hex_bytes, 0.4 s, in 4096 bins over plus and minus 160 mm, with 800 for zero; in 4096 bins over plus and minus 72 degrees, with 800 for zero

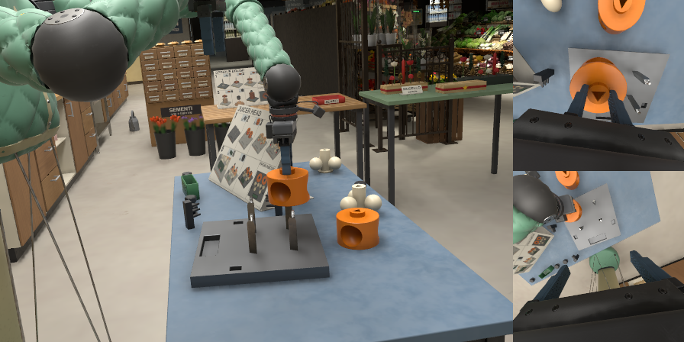R -93 35 1114, 0 100 0, -12 0 -99, 110. L 51 339 1208, 0 100 0, -16 0 -99, 37. Base. Camera 1354, -2 27 96, 100 8 0

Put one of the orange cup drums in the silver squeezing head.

8008008008008008000007FD7F9976800800800FFF800800800
